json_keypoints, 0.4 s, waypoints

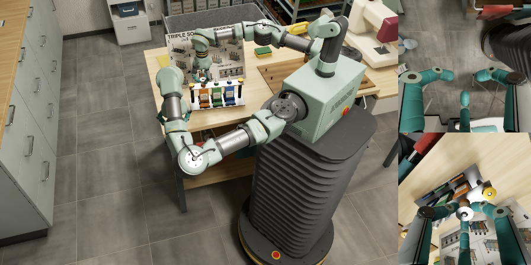R 603 60 155, 0 0 -100, 99 -13 0, 26, tips 0 -20 145, 18 11 145, -19 11 146. L 321 460 314, 0 0 -100, 0 -100 0, 44, tips 0 30 132, 26 -15 133, -26 -15 133. Base. Camera -389 962 1231, 51 -44 -74, -69 -73 -4
{"right": {"points": [603.0, 60.0, 275.3, 580.5, 62.8, 155.3, 626.2, 57.0, 155.4], "thumb": [0.0, -20.4, 145.0], "index": [18.4, 10.6, 145.4], "middle": [-18.6, 10.8, 146.0]}, "left": {"points": [320.5, 460.4, 434.2, 320.5, 428.0, 314.3, 320.8, 492.0, 314.1], "thumb": [0.0, 30.0, 132.3], "index": [26.1, -14.7, 132.6], "middle": [-26.3, -14.6, 132.8]}, "base": [0.0, 0.0, 0.000]}

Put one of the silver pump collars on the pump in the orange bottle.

{"right": {"points": [602.8, 59.6, 268.1, 587.5, 61.4, 148.0, 618.7, 57.5, 148.1], "thumb": [0.0, -4.4, 138.0], "index": [-2.6, 0.5, 134.4], "middle": [5.4, -3.2, 132.0]}, "left": {"points": [320.4, 460.3, 434.2, 320.5, 428.2, 314.3, 320.7, 491.9, 314.2], "thumb": [0.0, 29.5, 132.3], "index": [26.2, -14.8, 132.5]}, "base": [0.0, -0.1, 0.000]}
